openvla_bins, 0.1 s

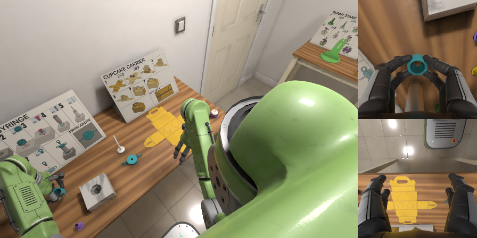R 52 131 748, 0 62 79, -74 53 -42, 126, tips 18 -74 147, 18 74 147, -18 74 147, -18 -74 147. L -523 317 729, 0 61 79, 38 73 -57, 21, tips 19 18 146, 18 -19 146, -18 -19 146, -18 19 146. Base. Camera 822, 0 -62 -79

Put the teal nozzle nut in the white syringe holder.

128 128 128 128 128 128 255 128 128 128 128 128 128 128 128 128 128 128 128 133 120 118 128 134 137 12 128 128 128 128 128 128 128 128 128 128 128 128 128 128 128
